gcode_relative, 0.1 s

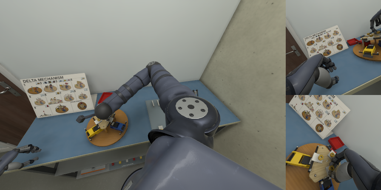R 463 -203 126, 0 2 -100, 86 -52 -1, 12, tips 14 32 125, 23 59 125, 6 59 125, -10 43 56, -22 42 51. L 612 144 101, -1 -47 -88, -68 65 -34, 20, tips 15 -30 124, 21 -64 126, 4 -64 125, -12 -65 122, -27 -67 110. Base. Head -55 46. Camera 95 -66 661, 40 -58 -72, -82 -57 0

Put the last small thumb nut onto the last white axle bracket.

T1 G91 G1 X-0.5 Y0.3 Z-0.1 A0.2 B0.0 C-11.0 S0.2
T2 G91 G1 X0.0 Y0.0 Z0.0 A0.0 B0.0 C0.0 S19.4
